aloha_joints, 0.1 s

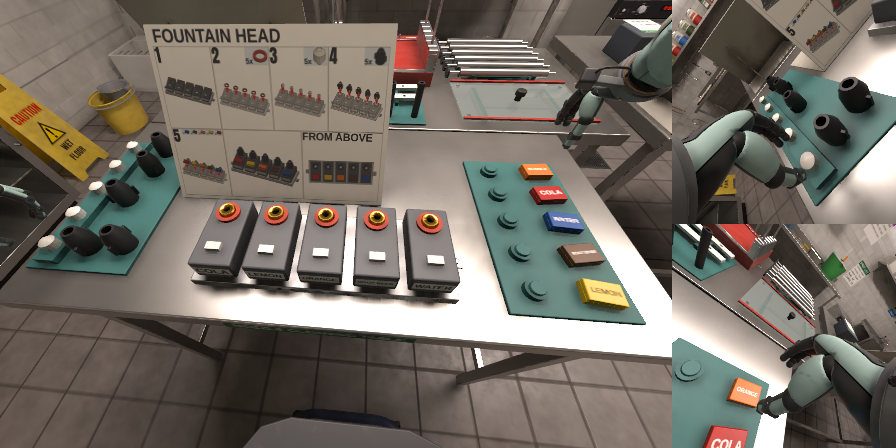R joints 100 78 -75 82 95 -77 70, 678 -370 116, 0 0 -100, 96 -26 0, 59, tips 13 3 105, 18 75 105, 4 75 105. L joints 107 131 -103 107 125 -50 -2, 423 548 79, 0 0 -100, -100 10 0, 42, tips 12 -12 104, 18 -67 105, 4 -67 105. Torso joints 130. Base. Head 5 37. Camera 225 9 404, 59 7 -81, 9 -100 -3
[1.865, 2.295, -1.800, 1.871, 2.187, -0.878, -0.038, 0.52, 0.012, -0.012, 0.104, 0.018, -0.067, 0.105, 0.004, -0.067, 0.105, 1.740, 1.361, -1.312, 1.437, 1.666, -1.339, 1.215, 0.73, 0.013, 0.003, 0.105, 0.018, 0.075, 0.105, 0.004, 0.075, 0.105, 0.130, 0.000, 0.000, 0.000, 0.090, 0.648]

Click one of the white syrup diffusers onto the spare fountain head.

[1.887, 2.292, -1.832, 1.872, 2.170, -0.867, -0.037, 0.52, 0.012, -0.012, 0.104, 0.018, -0.067, 0.105, 0.004, -0.067, 0.105, 1.739, 1.360, -1.313, 1.436, 1.665, -1.338, 1.215, 0.74, 0.013, 0.003, 0.105, 0.018, 0.075, 0.105, 0.004, 0.075, 0.105, 0.130, 0.000, 0.000, 0.000, 0.089, 0.648]
